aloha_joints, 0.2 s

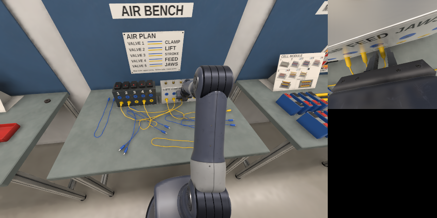R joints 7 47 75 7 29 -13, 681 -66 57, 49 0 -87, 0 -100 0, 26. Torso joints 480. Base. Camera 21 144 657, 69 -8 -72, -11 -99 0
[0.128, 0.819, 1.313, 0.129, 0.499, -0.223, 0.23, 0.480, 0.000, 0.000, 0.000]

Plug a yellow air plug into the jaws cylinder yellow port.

[0.129, 0.814, 1.317, 0.131, 0.501, -0.226, 0.23, 0.480, 0.000, 0.000, 0.000]
